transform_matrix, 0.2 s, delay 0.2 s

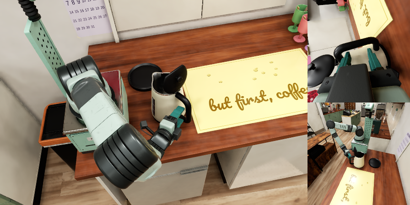R 306 -54 1018, 59 77 -26, -12 -24 -96, 52. Camera 210 -571 1819, 0 60 -80, 99 -13 -9
matrix: 0.800 -0.116 0.589 0.306 -0.598 -0.236 0.766 -0.054 0.050 -0.965 -0.258 1.018; gripper: 0.052

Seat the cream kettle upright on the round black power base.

matrix: 0.800 -0.117 0.589 0.332 -0.598 -0.237 0.766 -0.019 0.050 -0.965 -0.259 1.004
